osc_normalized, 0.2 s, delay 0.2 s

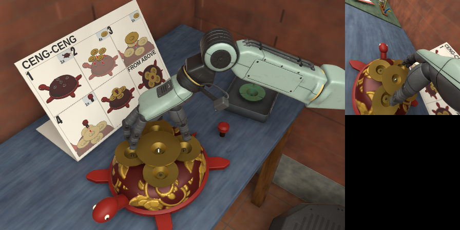R 600 342 132, 2 1 -100, 77 64 2, 113, tips 20 -10 148, 30 122 150, 8 124 150, -14 48 80. Camera 298 768 741, 37 -60 -71, -85 -53 0

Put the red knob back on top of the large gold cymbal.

[-0.096, -0.226, 0.019, -0.008, 0.010, 0.030, -0.79, 0.001, -0.035, -0.014, 0.001, -0.012, -0.009, 0.000, -0.004, -0.006, 0.000, 0.000, 0.010]
